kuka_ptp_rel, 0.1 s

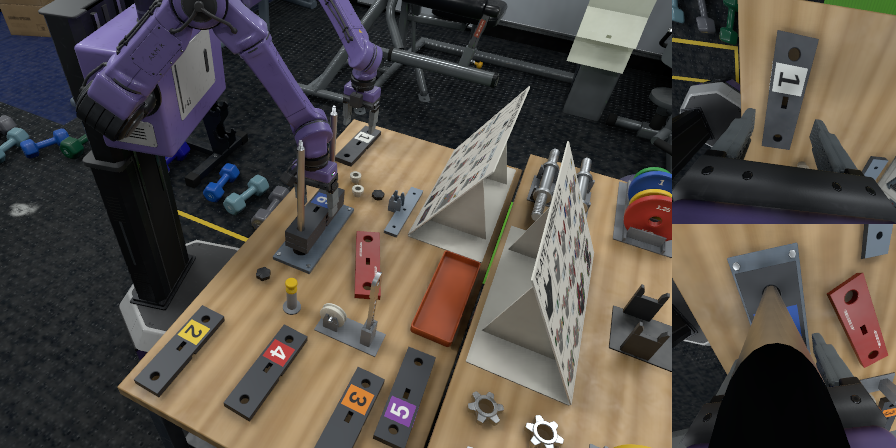R joints 144 -12 16 113 1 -29 -42, 456 -117 832, 9 -2 -100, 96 -25 9, 72. L joints 127 45 32 106 -53 -66 -47, 489 271 827, 0 0 -100, 95 -30 1, 72. Torso joints 688. Base. Camera 655 -990 1631, -12 71 -69, 98 21 5

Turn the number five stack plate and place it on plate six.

R: PTP_REL {A1 2.41, A2 0.52, A3 0.56, A4 0.67, A5 1.05, A6 -2.02, A7 0.19}
